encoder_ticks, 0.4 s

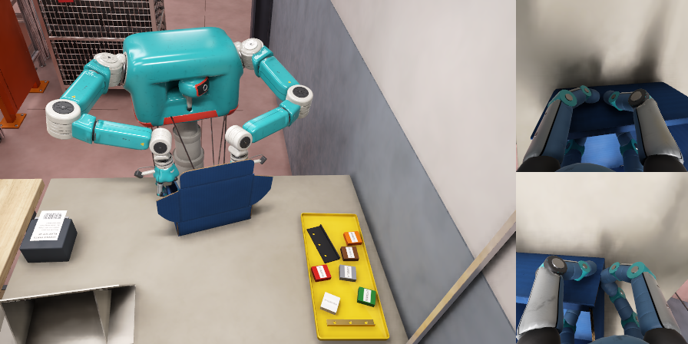R joints 84 50 -85 109 80 -74 -58, 446 -155 39, 14 1 -99, -71 69 -9, 11, tips 0 -18 118, 6 0 114, 0 7 115, -25 0 120. L joints 79 33 -73 90 -106 85 119, 500 87 42, 16 1 -99, 68 73 12, 10, tips 0 12 122, 13 0 122, 0 -11 122, -11 0 122. Torso joints 437. Base. Camera 1393 -240 1061, -66 29 -70, 34 94 7
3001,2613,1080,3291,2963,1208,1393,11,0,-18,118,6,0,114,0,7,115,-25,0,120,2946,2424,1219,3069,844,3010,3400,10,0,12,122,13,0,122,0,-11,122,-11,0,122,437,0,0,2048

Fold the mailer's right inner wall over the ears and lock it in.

3002,2605,1079,3279,2965,1202,1395,22,0,-24,122,22,0,121,0,22,121,-22,0,121,2935,2415,1208,3055,836,3001,3396,0,0,-13,103,-22,0,92,0,25,90,23,0,91,437,0,0,2048
